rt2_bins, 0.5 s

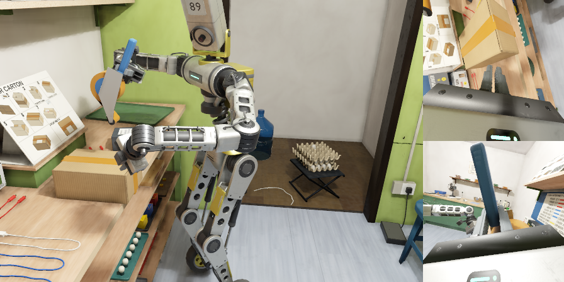R 423 70 438, 47 85 24, 74 -53 42, 22. L 497 263 180, 12 -73 -67, -20 65 -74, 7. Base. Camera 733 1264 675, -45 -81 -38, -88 48 1

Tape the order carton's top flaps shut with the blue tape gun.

0 131 114 131 119 137 136 255 128 128 128 128 128 128 235 128 128 128
